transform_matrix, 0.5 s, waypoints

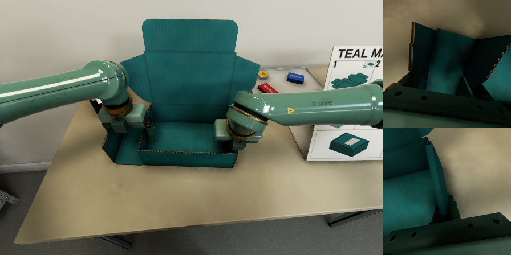R 513 -114 18, 33 -1 -94, -3 -100 -1, 9. L 525 176 21, 0 -4 -100, -2 -100 4, 100. Base. Head 0 50. Camera 202 0 455, 64 0 -77, 0 -100 0
right matrix: 0.942 -0.031 0.335 0.513 -0.031 -1.000 -0.006 -0.114 0.335 -0.005 -0.942 0.018; gripper: 0.009
left matrix: 1.000 -0.024 -0.004 0.525 -0.024 -0.999 -0.039 0.176 -0.004 0.039 -0.999 0.021; gripper: 0.100
base: 0.000 0.000 0.000
head: 0.001 0.873

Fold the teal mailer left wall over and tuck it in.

right matrix: 0.937 -0.028 0.348 0.513 -0.028 -1.000 -0.006 -0.114 0.348 -0.005 -0.937 0.007; gripper: 0.008
left matrix: 1.000 -0.024 -0.004 0.527 -0.024 -0.999 -0.040 0.174 -0.003 0.040 -0.999 0.016; gripper: 0.101
